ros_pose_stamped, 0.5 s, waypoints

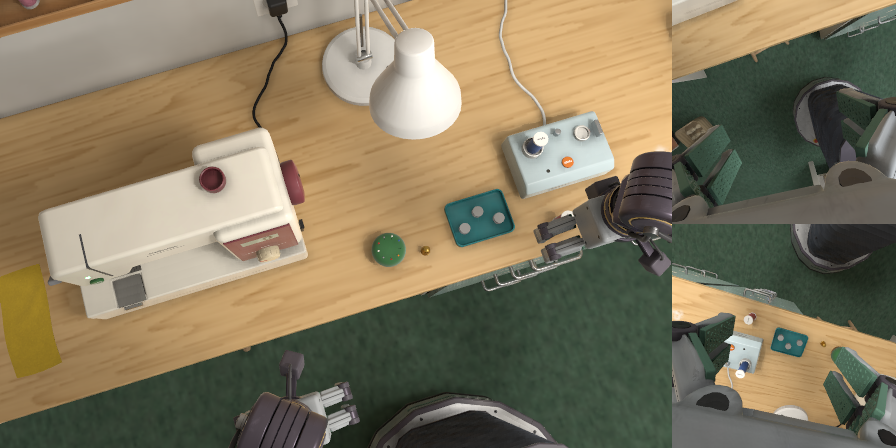R 552 -192 310, 0 0 -100, 0 100 0, 107. L 430 270 323, 0 0 -100, 0 -100 0, 112. Camera 495 183 1201, 19 -4 -98, -29 -96 -2
right_pose: {position: {x: 0.5525, y: -0.1919, z: 0.3096}, orientation: {x: -0.001, y: -1.000, z: 0.000, w: 0.002}}
right_gripper: {position: 0.1066}
left_pose: {position: {x: 0.4300, y: 0.2696, z: 0.3234}, orientation: {x: 1.000, y: 0.000, z: -0.001, w: 0.000}}
left_gripper: {position: 0.1120}

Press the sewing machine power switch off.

right_pose: {position: {x: 0.5557, y: -0.1676, z: 0.2639}, orientation: {x: -0.086, y: -0.996, z: -0.032, w: 0.022}}
right_gripper: {position: 0.0877}
left_pose: {position: {x: 0.4300, y: 0.2692, z: 0.3232}, orientation: {x: 1.000, y: 0.000, z: 0.000, w: 0.000}}
